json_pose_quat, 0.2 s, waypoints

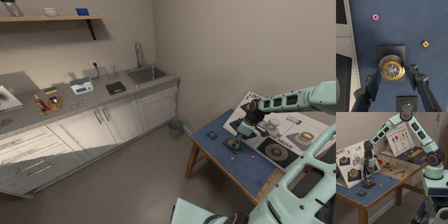R 516 -88 59, 0 0 -100, -94 35 0, 53. Base. Camera -2 165 665, 69 27 -67, 36 -93 0
{"arm": {"position": [0.516, -0.088, 0.059], "rotation": [0.001, -0.568, 0.823, 0.000], "gripper": 0.053}, "base": [0.000, 0.000, 0.000]}

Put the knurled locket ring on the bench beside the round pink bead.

{"arm": {"position": [0.518, -0.087, 0.059], "rotation": [0.001, -0.366, 0.931, 0.000], "gripper": 0.052}}
